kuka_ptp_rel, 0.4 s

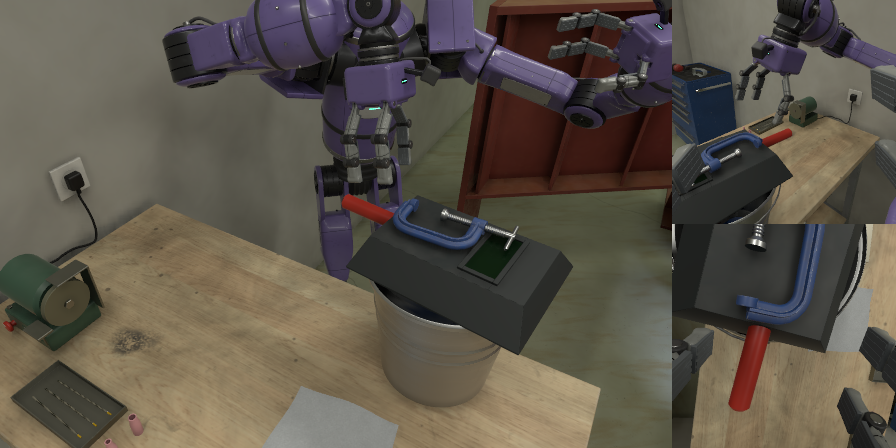R joints 108 68 -60 104 -86 96 17, 569 -136 403, 33 3 -94, 66 -72 21, 108. L joints 60 60 6 85 -41 87 -31, 523 198 532, -2 -100 -8, -97 1 23, 128. Torso joints 518. Camera 1252 -381 833, -78 18 -60, 23 97 -1

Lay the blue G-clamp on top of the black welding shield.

R: PTP_REL {A1 -0.48, A2 1.96, A3 0.68, A4 2.53, A5 -0.32, A6 -0.79, A7 0.61}
R: GRIP(112.3)
L: PTP_REL {A1 -0.09, A2 0.06, A3 0.09, A4 0.29, A5 0.02, A6 -0.14, A7 0.13}
